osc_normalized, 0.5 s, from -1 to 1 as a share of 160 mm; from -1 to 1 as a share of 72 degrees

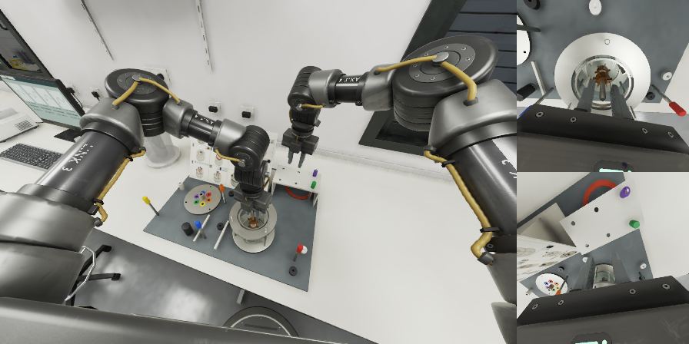R 622 -81 243, 0 0 -100, -43 -90 0, 30. L 442 58 154, 0 0 -100, -38 -92 0, 28. Base. Camera 131 8 683, 69 7 -72, 10 -99 0

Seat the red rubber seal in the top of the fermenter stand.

[-0.246, -0.108, -0.024, -0.064, -0.144, 0.039, 1.00, 0.167, 0.338, 0.321, -0.002, -0.003, -0.031, 0.20, 0.000, 0.000, 0.000]
